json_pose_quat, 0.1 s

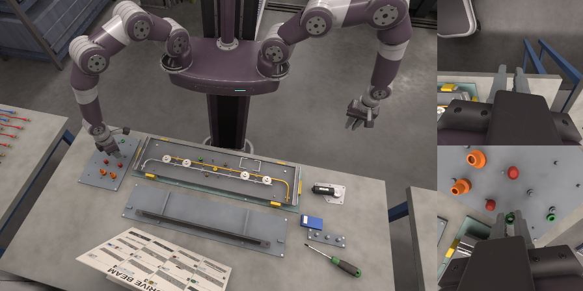R 343 -447 52, -1 0 -100, -78 -63 1, 17. L 165 533 162, 0 -1 -100, 27 96 -1, 16. Base. Camera 805 87 1015, -49 -8 -87, -12 99 -2
{"right": {"position": [0.343, -0.447, 0.052], "rotation": [0.001, 0.903, -0.430, -0.005], "gripper": 0.017}, "left": {"position": [0.165, 0.533, 0.162], "rotation": [0.001, 0.137, 0.990, -0.003], "gripper": 0.016}, "base": [0.000, 0.000, 0.000]}

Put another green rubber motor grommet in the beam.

{"right": {"position": [0.344, -0.438, 0.078], "rotation": [0.001, 0.905, -0.426, -0.005], "gripper": 0.016}, "left": {"position": [0.165, 0.532, 0.163], "gripper": 0.015}}
